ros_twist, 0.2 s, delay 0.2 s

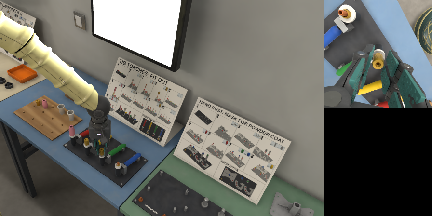R 563 -428 121, 1 0 -100, -63 78 -1, 24. Base. Camera 21 -1010 1026, 66 39 -64, 57 -81 10

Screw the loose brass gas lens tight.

twist: {linear: {x: 0.000, y: 0.000, z: 0.000}, angular: {x: 0.00, y: 0.00, z: 0.79}}
gripper: {position: 0.024}
cmd_vel: {linear: {x: 0.000, y: 0.000}, angular: {z: 0.00}}
